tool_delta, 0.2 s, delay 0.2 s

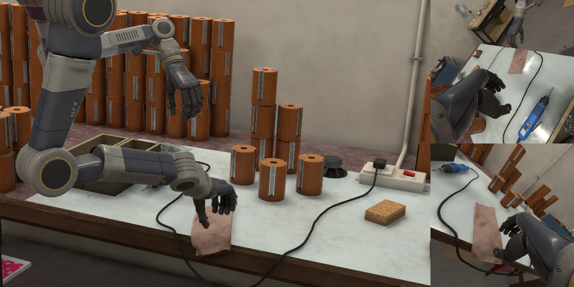R 18 658 1507, 14 96 25, 45 -29 85, 42, tips 15 19 124, 21 75 126, 4 75 125, -12 75 122, -27 78 110. L -80 501 1853, 0 100 0, -64 0 76, 40, tips 15 -19 125, 21 -74 126, 4 -74 125, -12 -75 122, -28 -77 109. Camera 718, 1 30 95, 100 -4 0

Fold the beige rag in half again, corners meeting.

R493485478465506494501t500499500i500500500m500500500r500500500l500500500 L500500500500500500501t500500500i500500500m500500500l500500500
